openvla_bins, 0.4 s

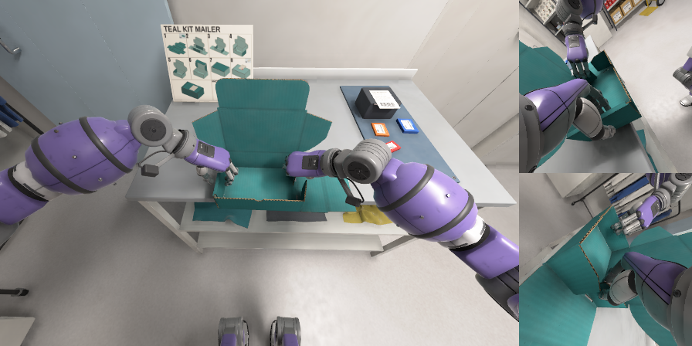R 109 -2 563, 3 9 100, -99 -11 4, 0, tips 16 41 124, 21 53 125, 5 53 124, -12 52 120. L -113 20 526, -4 52 85, -100 3 -7, 28, tips 15 -25 124, 24 -68 125, 6 -68 125, -10 -40 66. Base. Head 0 54. Camera 1326, 0 -58 -81

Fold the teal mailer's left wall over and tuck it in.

135 127 127 121 109 101 0 128 128 128 128 128 128 128 128 128 128 128 128 128 128 128 128 128 128 75 128 128 128 128 128 128 128 128 128 128 128 128 128 128 128 128 128
